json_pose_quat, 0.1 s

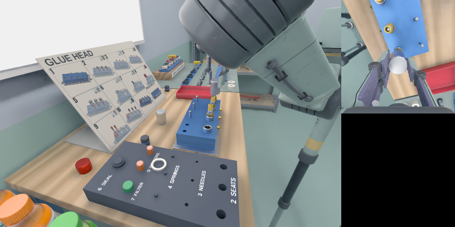R 467 -109 99, 0 0 -100, 95 -30 0, 32. Base. Camera 428 457 277, 31 -82 -48, -94 -32 -6
{"arm": {"position": [0.467, -0.109, 0.099], "rotation": [0.001, 0.807, 0.590, -0.001], "gripper": 0.032}, "base": [0.000, 0.000, 0.000]}

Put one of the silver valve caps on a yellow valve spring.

{"arm": {"position": [0.468, -0.109, 0.095], "gripper": 0.023}}
